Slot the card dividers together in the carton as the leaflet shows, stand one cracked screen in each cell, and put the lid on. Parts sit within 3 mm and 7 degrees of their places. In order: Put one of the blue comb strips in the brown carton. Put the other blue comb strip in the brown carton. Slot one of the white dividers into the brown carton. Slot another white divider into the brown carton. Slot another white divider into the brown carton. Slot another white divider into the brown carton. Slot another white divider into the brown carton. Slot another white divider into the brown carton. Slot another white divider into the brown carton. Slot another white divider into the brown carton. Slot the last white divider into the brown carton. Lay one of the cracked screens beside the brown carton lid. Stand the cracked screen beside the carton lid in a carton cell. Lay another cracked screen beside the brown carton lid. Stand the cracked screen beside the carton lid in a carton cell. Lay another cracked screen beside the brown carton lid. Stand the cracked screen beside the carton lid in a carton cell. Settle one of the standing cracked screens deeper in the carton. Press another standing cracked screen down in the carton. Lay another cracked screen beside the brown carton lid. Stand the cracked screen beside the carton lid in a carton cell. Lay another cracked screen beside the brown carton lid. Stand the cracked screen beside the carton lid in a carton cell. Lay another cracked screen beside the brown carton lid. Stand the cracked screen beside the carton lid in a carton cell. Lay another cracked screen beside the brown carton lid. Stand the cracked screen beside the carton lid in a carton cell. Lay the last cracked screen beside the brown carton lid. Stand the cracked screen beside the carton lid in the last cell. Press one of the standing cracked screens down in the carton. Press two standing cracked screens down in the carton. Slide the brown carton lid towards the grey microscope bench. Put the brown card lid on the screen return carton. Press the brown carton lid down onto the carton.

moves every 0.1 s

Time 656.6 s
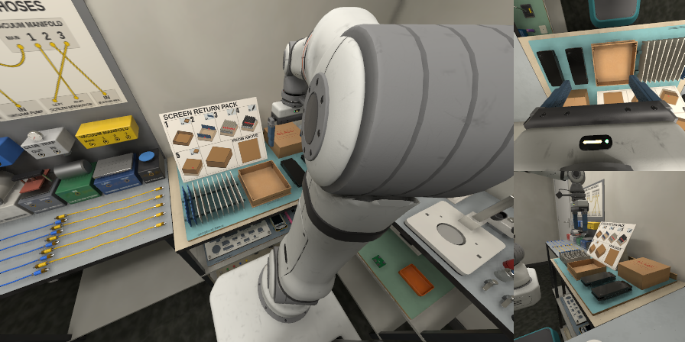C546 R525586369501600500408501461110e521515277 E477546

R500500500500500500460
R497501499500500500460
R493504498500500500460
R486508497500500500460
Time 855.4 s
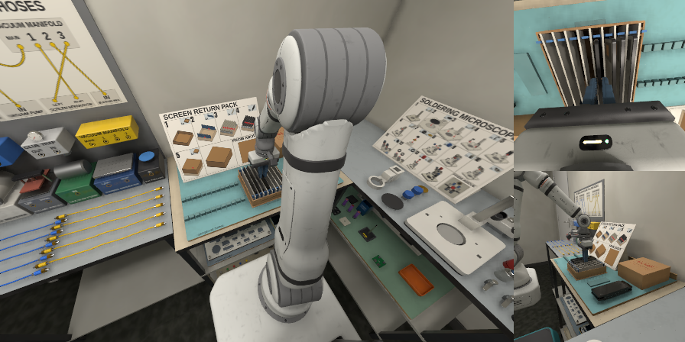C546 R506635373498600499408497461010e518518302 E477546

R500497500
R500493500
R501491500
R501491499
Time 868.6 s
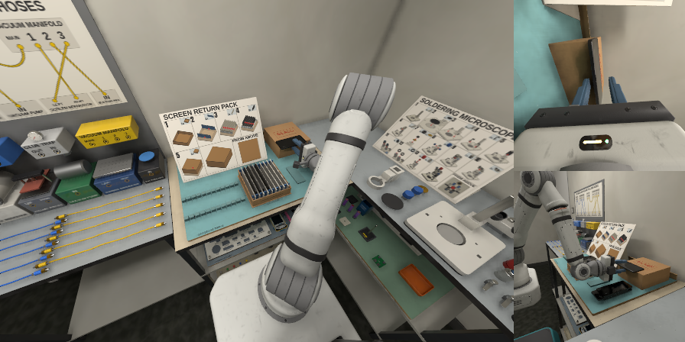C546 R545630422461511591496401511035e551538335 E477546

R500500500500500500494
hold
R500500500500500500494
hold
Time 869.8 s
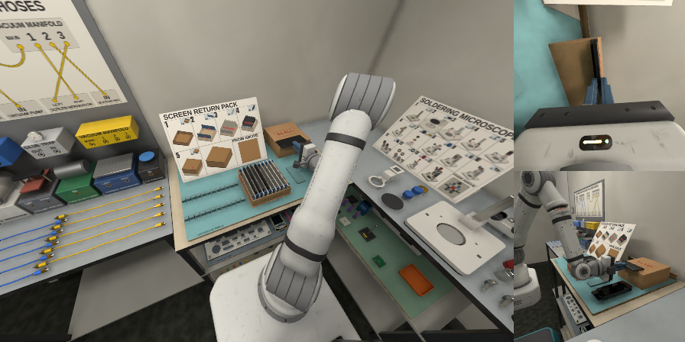C546 R545630422461511591496401511006e551538335 E477546

hold
R500500500500500500504
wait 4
R500494499
R501487499
R501476497500499499500
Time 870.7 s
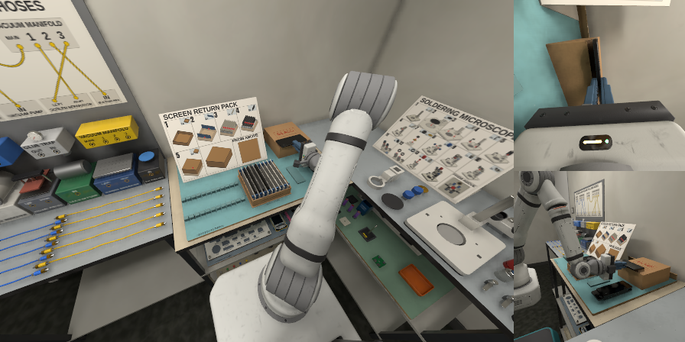C546 R545627421461512591496401511006e550537333 E477546

R499471495499498499500
R495473492498496495500
R491481489497493492500
R488489487496490489500
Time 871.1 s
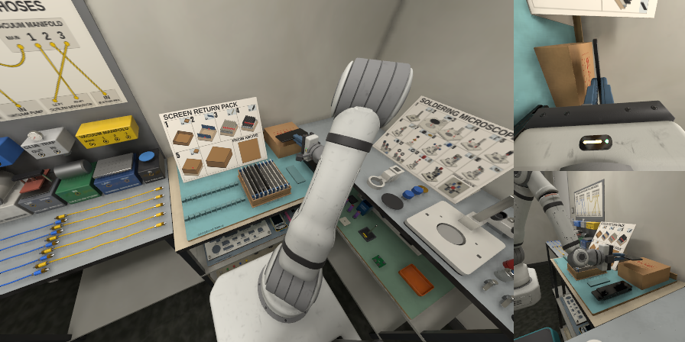C546 R543617419457517589489402513006e546529323 E477546

R486495485495488487500
R485498485494487485500
R485498484494487485500
R485498484494487486500
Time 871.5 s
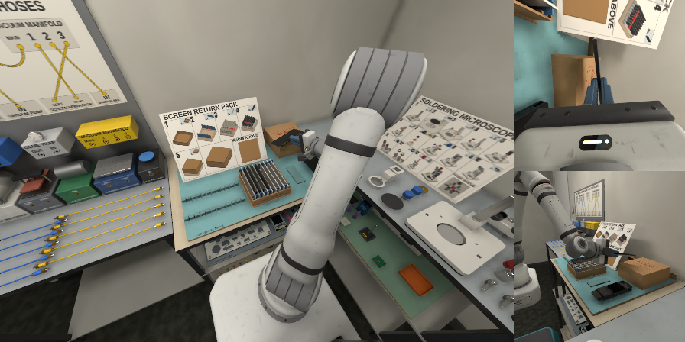C546 R537616412447533578467407517006e541524315 E477546

R485498484494487486500
R485498485494487486500
R486498484494487486500
R487498483494487486500
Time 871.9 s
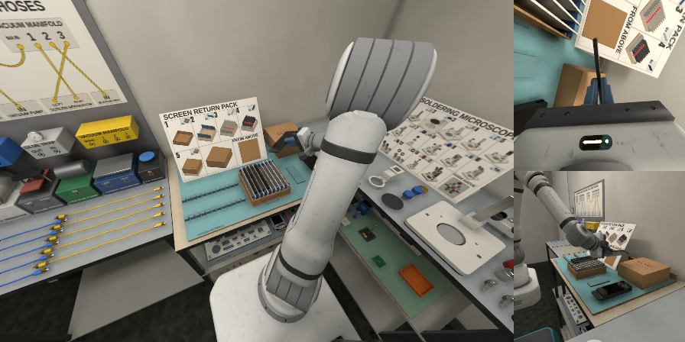C546 R531615406442550564446417516006e537521308 E477546

R487498483494487486500
R487498484494488485500
R487498484494488485500
R487497484494487486500
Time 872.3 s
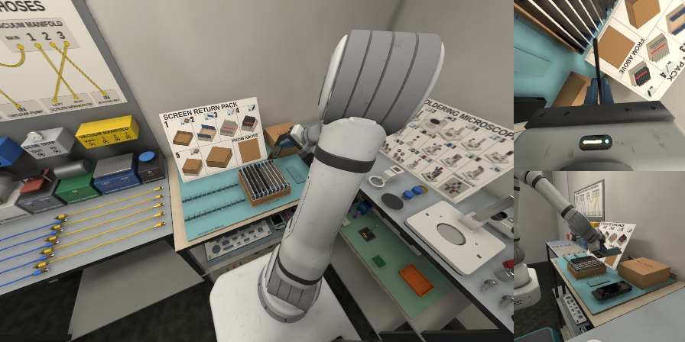C546 R526615399445567549427432511006e531518302 E477546

R487497484494487486500
R488497483494487486500
R488497483494487486500
R489497484494487486500
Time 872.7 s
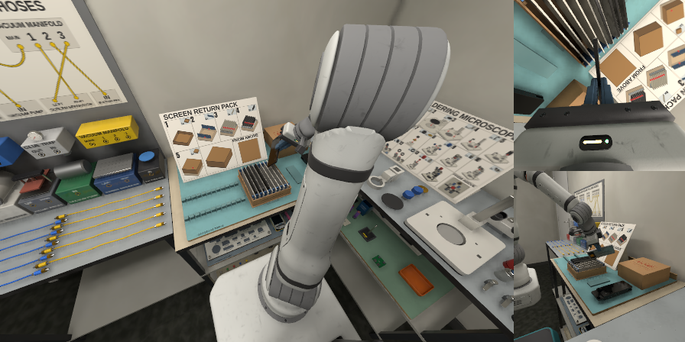C546 R522614393451580535415447503006e527517297 E477546

R489497484494488486500
R488497484494488486500
R489497484495487486500
R489497484494487486500
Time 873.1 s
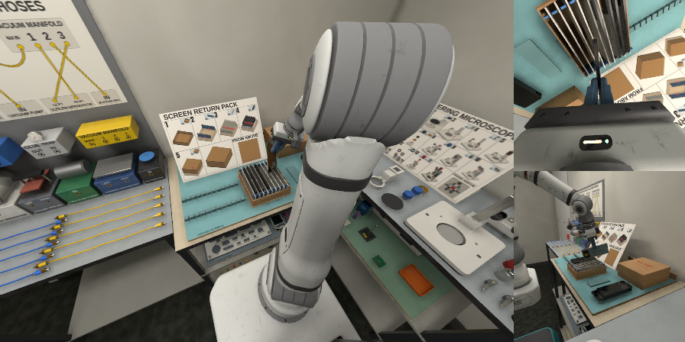C546 R517612385466592519406467488006e524516293 E477546

R489496484494487486500
R489496484494488486500
R490497484494488486500
R491496485494488487500
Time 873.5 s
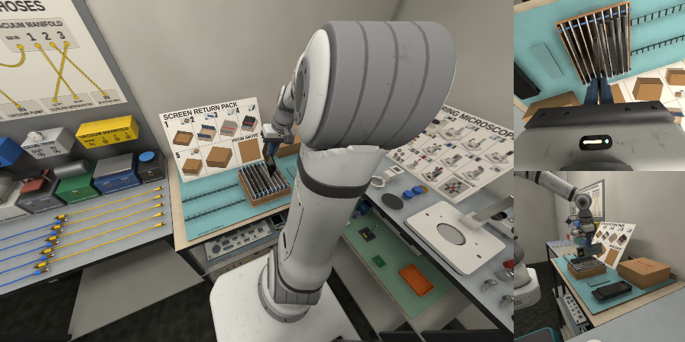C546 R513611379483598506405485474006e522516290 E477546

R491497487495489488500
R493503490496492491500
R495510493497494494500
R498516496498497497500
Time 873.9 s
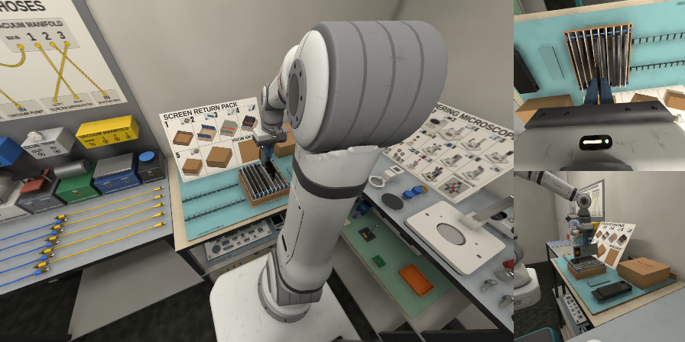C546 R510612374496600499407496462006e520516291 E477546

R499519498
R500518499
R500515500
R500508500
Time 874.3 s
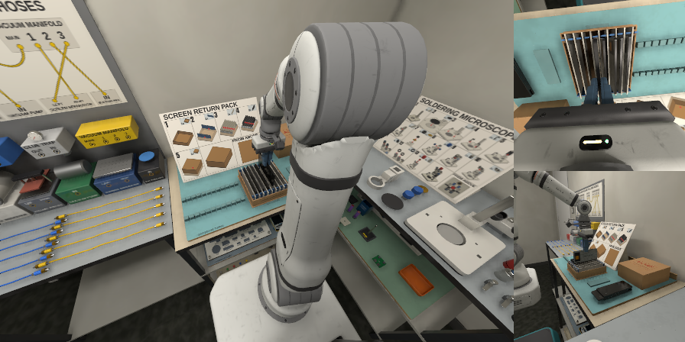C546 R509619374497600498408497462006e520516294 E477546

hold
hold
hold
R501502502
R501504503
